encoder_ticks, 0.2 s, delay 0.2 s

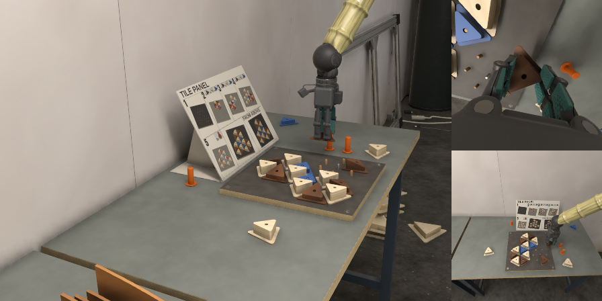R joints 142 24 7 112 -40 -37 54, 679 -318 106, -1 0 -100, -49 -87 0, 45. Torso joints 663. Base. Camera 1097 1192 625, -6 -93 -35, -100 8 -3
3667,2320,2125,3326,1592,1627,2657,45,663,0,0,2048

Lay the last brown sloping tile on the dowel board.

3619,2255,2150,3328,1614,1683,2747,34,663,0,0,2048
